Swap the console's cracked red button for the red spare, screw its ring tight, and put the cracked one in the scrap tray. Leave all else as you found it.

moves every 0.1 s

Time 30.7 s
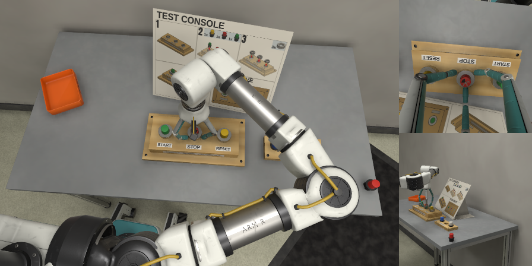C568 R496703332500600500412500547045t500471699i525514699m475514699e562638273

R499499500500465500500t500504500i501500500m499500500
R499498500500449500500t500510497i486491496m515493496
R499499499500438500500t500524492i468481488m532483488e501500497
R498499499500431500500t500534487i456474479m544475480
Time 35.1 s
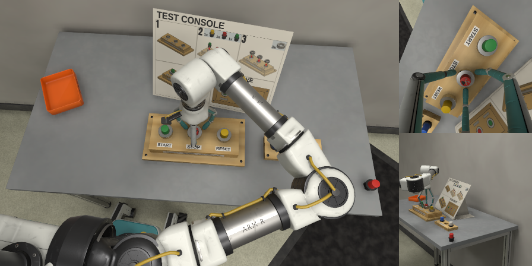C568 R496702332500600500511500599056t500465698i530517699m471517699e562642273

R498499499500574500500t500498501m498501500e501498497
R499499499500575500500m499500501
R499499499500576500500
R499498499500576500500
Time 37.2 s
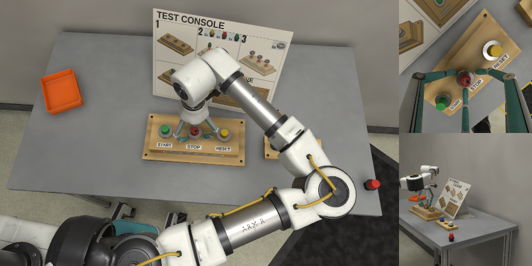C568 R496702332500600500515500401057t500465699i530517699m470517700e562640273

R499499499500495500500t500502500i499500500m501499499
R499499499500492500500t500510498i488493498m512493497
R499498499500487500500t500522494i473484491m528484490e501496496
R499496500500479500500t500534488i459476482m542476482
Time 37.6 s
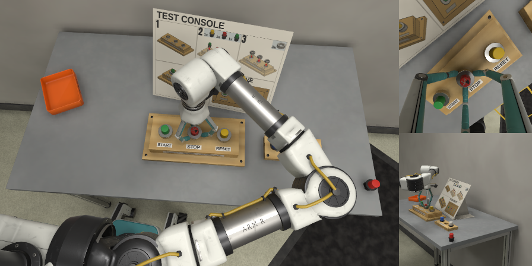C568 R496702332500600500525500403041t500473698i523513699m476513699e562640273

R499496500500466500500t500535488i459476481m543475480
R498496499501452500500t500534488m544476480
R498496499501439500500
R498496499501431500500t500533488
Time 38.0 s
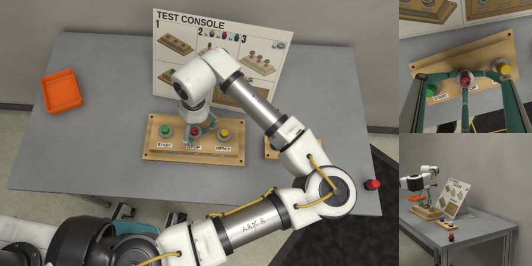C568 R496702332500600500569500427040t500474698i522514698m476513699e562640273

R499496499500426500500
R499496499500424500500e501502498
R499496499500423500500e501499497
R499496499501423500500
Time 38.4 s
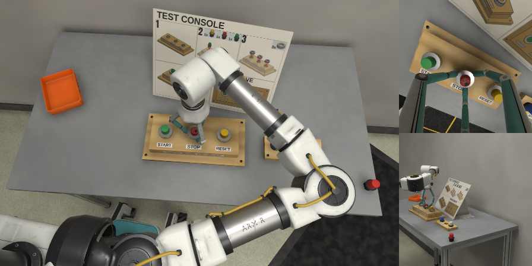C568 R496702332500600500600500500040t500473698i522514698m476513699e561641274

R499496499500423500500
R499496499500423500500
R499496499500422500500i460475481m544477480
R499496499500422500500e502501496
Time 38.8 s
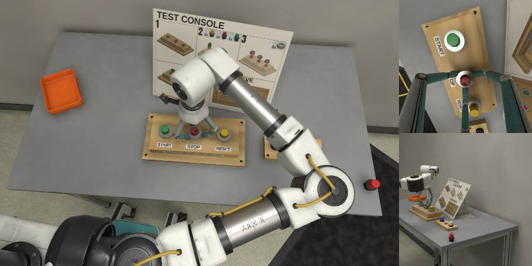C568 R496702332500600500568500573040t500473698i523513699m477513699e561641274

R499496499500422500500e502500496
R499496499500424500500e501500497
R499496499500429500500e501501497
R499496499500436500500e501502497
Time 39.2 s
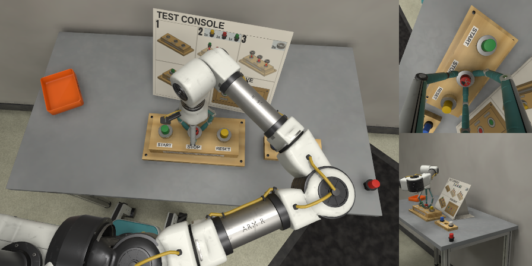C568 R496702332500600501495499600040t500474698i523513699m478514699e562642273

R499495499500449500500e501501497
R499495499499461500500
R499497500499476500500
Rt500532489i458476480m542475480
